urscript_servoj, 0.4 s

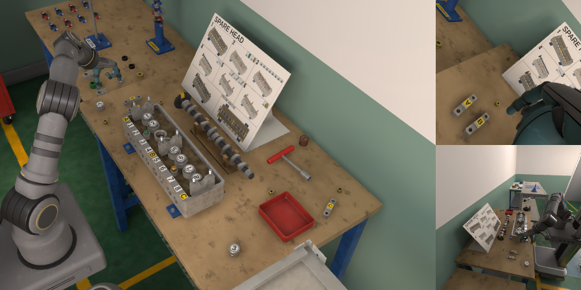R joints -28 38 43 76 -63 65 80, 427 411 163, 0 0 -100, 100 7 0, 42, tips 12 1 105, 13 76 106, 6 36 62. Torso joints 487. Base. Camera 67 -782 1101, 39 58 -72, 84 -54 2
servoj([-0.4821, 0.6633, 0.7558, 1.3307, -1.1080, 1.1367, 1.4022])
rq_move(121)
set_thumb([0.012, 0.001, 0.105])
set_index([0.013, 0.076, 0.106])
set_middle([0.006, 0.036, 0.062])
set_torso([0.487])
set_base([0.000, 0.000, 0.0000])

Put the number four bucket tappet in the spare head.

servoj([-0.7578, 0.9559, 0.6395, 1.0924, -1.2296, 1.1711, 1.5894])
rq_move(120)
set_middle([0.006, 0.036, 0.063])
set_base([0.000, 0.000, 0.0001])
